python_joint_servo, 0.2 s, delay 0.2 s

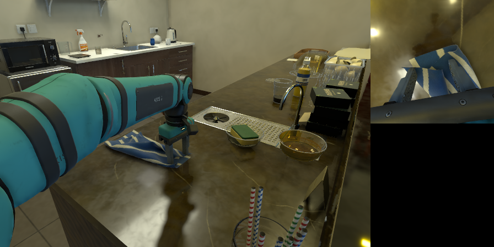R joints -20 13 88 -1 77 -64, 752 251 15, 2 0 -100, -99 10 -2, 58. Camera 286 -139 424, 71 55 -44, 61 -79 0
arm.servo_j([-0.352, 0.233, 1.540, -0.011, 1.343, -1.113])
arm.gripper.move(0.058)

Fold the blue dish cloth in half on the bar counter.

arm.servo_j([-0.353, 0.219, 1.564, -0.009, 1.336, -1.191])
arm.gripper.move(0.073)
